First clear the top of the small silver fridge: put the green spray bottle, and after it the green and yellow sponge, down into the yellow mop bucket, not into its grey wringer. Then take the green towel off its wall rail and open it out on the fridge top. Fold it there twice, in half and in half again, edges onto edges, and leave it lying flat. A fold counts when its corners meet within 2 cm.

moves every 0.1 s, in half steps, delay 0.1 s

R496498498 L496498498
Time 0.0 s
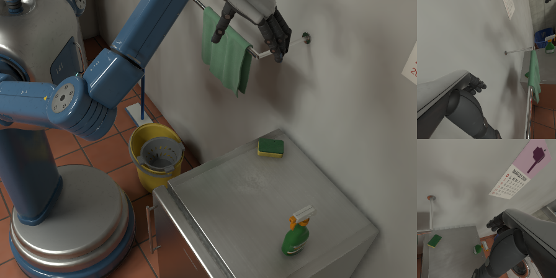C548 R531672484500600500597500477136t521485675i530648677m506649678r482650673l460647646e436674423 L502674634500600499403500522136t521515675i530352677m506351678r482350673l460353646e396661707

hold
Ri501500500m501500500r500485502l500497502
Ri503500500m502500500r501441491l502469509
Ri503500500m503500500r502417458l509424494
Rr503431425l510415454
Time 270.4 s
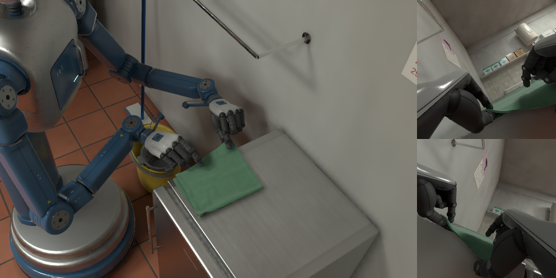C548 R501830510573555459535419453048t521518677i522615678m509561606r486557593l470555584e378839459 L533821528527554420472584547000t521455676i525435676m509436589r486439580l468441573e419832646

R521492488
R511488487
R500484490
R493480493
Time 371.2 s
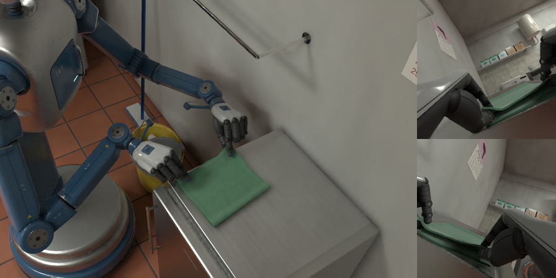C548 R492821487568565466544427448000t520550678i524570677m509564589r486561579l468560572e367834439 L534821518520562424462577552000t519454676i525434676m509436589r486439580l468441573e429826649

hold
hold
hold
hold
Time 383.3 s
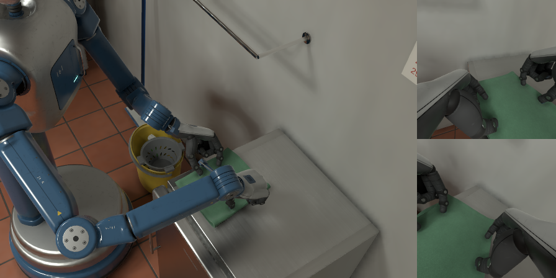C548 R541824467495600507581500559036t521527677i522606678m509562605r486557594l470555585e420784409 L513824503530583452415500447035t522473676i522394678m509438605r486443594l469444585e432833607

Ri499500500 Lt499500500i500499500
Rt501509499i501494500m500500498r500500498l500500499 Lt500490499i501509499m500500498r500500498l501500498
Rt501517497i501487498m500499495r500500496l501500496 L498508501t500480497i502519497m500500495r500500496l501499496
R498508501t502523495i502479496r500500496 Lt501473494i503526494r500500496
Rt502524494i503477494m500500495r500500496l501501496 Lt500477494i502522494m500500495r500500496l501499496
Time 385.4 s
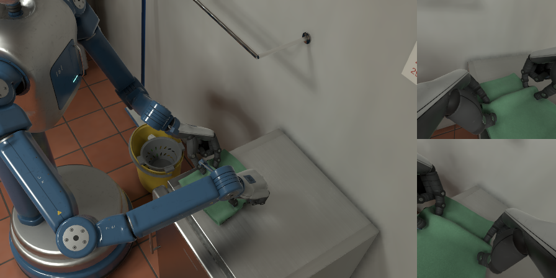C548 R541824468495600507581500559017t521540676i521594678m509561605r486557591l470556584e420784409 L514824503530582452415500447016t523461677i522407678m509440602r486442592l470445584e432833607

Rt500509498i501493498m499500498r500500499l501500498 L498508501t499489498i501507498m500499499r500500499l500500498
Rt501517496i502485496m500500495r500500496l501500496 Lt499484496i501514497m500501495r500500496l501500496
Rt502524493i503478494r500500496 L500506503t499482495i502516496m500500495l501499496
Rt502520493i503482494m500500495r500500496l501501496 Lt500480493i503519493m500500495r500500496l501499496
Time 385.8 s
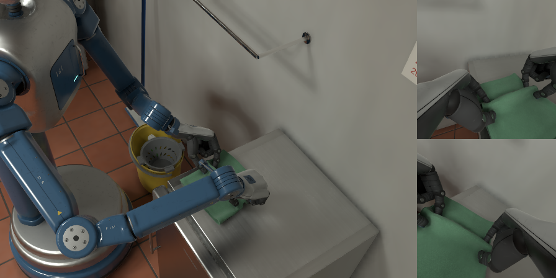C548 R541825468495600507581500559005t522548675i522587676m509561603r486557591l470556583e420784409 L514824503530582452415500447004t524452675i523413676m509439602r486443591l470444583e432833607

Rt501516495i502485495m500500495r500500496l501501496 Lt500483494i503517494m500500495r499500496l501499496
R496506501i502485495r500501496 L498506501t499483494m500500496r499500496
Rt501516495i502484495m500500496r500501496l500501497 Li502516494m500500496r500499496l500499497
Rt501517494i503483494m500500496r500501496l500501497 Lt499482494i502517494m500500496r500499496l500499497
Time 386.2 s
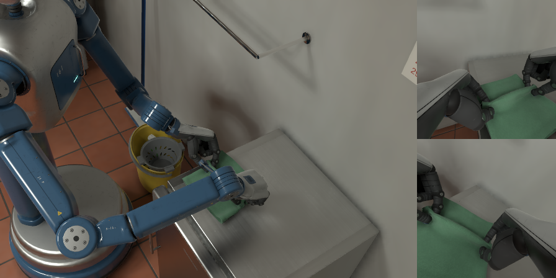C548 R541825468495600507581500559000t523555673i523582675m509561596r486557586l470557578e420784409 L514824503530583452415500447000t525445674i524420675m509439596r486443586l470443578e432833607

R498508501t501518494i503482494m500500496r499501496l500501497 L498506501t499483494m500500496r500499496l500499497
R498508501500500500500m500501496l500501497 Lt499485495i502515495m500499497l500499497
Rr499502498 L500508503t499483494i502517494m500498498r499498498
R498510501t501519493i503481493m500502498r500502498l500501498 Lt499481493i502519493m500498498r499498498l500499498
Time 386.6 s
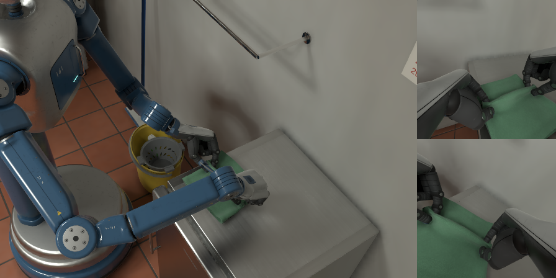C548 R541825468495600507581500559000t523555674i523581676m510562592r486558582l470558575e420784409 L514824503530582452415500447000t525445674i524420676m510439592r486442582l470442574e431833607

hold
Rr500502499 Lt500480493i503520493m500499499r500498499
hold
Lt500479492
Lt500478492i504521492
hold
R497506500 L498506501
R497488500 L498490501
R498468501 L500470500i503522491
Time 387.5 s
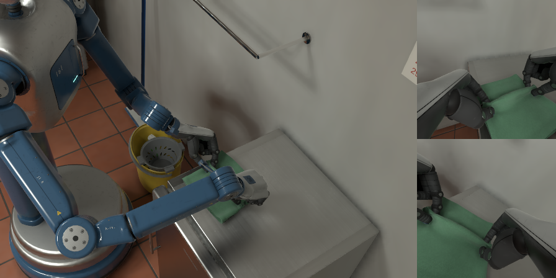C548 R541825468495600507581499559000t522555674i523581676m510564589r486561580l469559572e420784409 L514824503530582452415500447000t525444675i524420677m510436589r486439580l469441572e431833607

R500448503t502520493 L501450502502500499500t500478492
R502438503502500496500 L502440503502500496500e531482485
R514434505507500493500i504480493 L513438508504500492500e539476492
R527436507515500489500 L530438511507502485500t500478491e546474499
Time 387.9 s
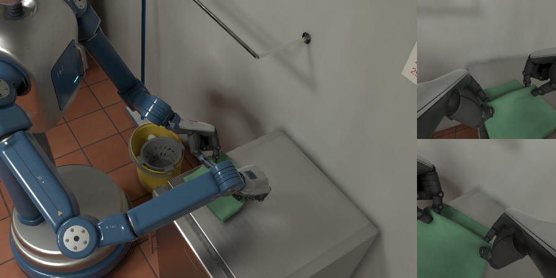C548 R542817468496600508581499559000t522555674i523581676m510564589r486561580l469559572e421782408 L514816503531583453415501447000t524444675i524420677m510436589r486439580l469441572e435831604

R544436513524498485500t501521492 L547438513511502477500e550470508
R555442515529498482500i502479492 L556440516516500471500e553468516
R561442515531498478500t501521492 L560440518517500468500e551466520
R555446515531498478500 L556446519515502469500e546468523
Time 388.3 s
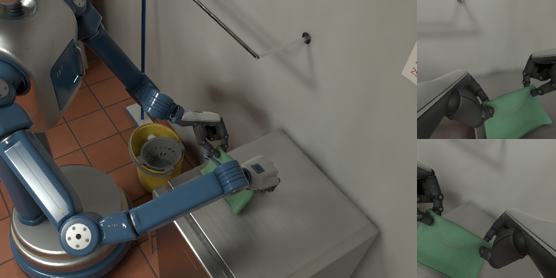C548 R550804470505597522579482559000t523555674i524582677m510564589r486561580l469559572e424781410 L523804506542581459416518448000t525443675i524420677m510436589r486439580l469441572e445825605

R544454513526500481500i504478491 L546454516511502475500e535474521
R530466511517500485500 L530466511507500483500e523482515
R515482507509500491500 L515482507503500490500
hold
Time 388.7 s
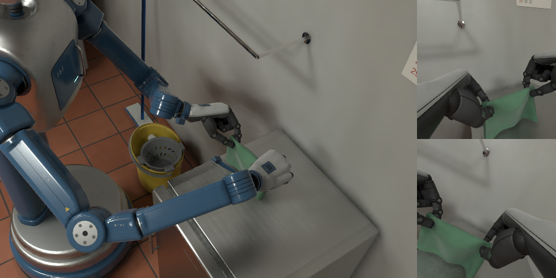C548 R561794473516591538575463555000t522556674i523582677m510564589r486561580l469559572e427783415 L534795509555576466420536451000t525443675i524420677m510436589r486439580l469441572e453820609

hold
L498498501499500498500
hold
hold
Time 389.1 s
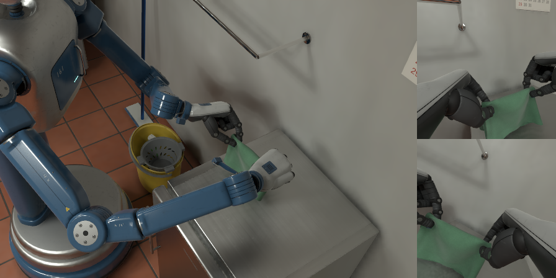C548 R562794474518590540574461554000t523556674i523582677m510564589r486561580l469559572e427784415 L535794509557575467421538452000t525443675i524420677m510436589r486439580l469441572e453819609

hold
hold
hold
hold
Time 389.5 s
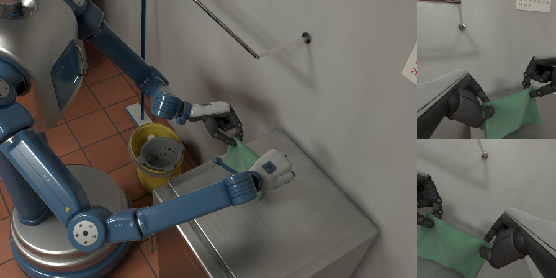C548 R562794474518590540574461554000t523556674i523582677m510564589r486561580l469559572e427784415 L535794509557575466421538451000t525443675i524420677m510436589r486439580l469441572e453819610

hold
hold
hold
hold
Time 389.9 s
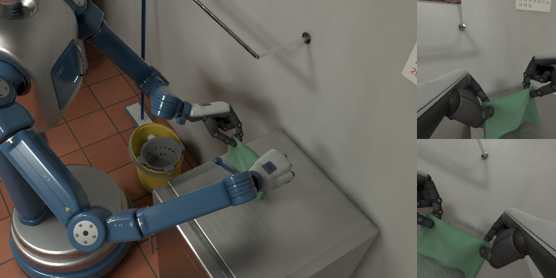C548 R562794474518590540574461554000t523556674i523582677m510564589r486561580l469559572e427784415 L535794509557575466421538451000t525443675i524420677m510436589r486439580l469441572e453819610

hold
hold
hold
hold
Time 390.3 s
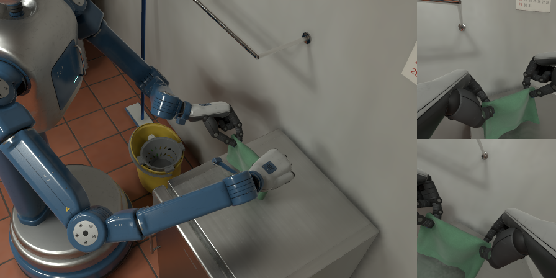C548 R562794474518590540574461554000t523556674i523582677m510564589r486561580l469559572e427784415 L535794509557575466421538451000t525443675i524420677m510436589r486439580l469441572e453819610

hold
hold
hold
hold
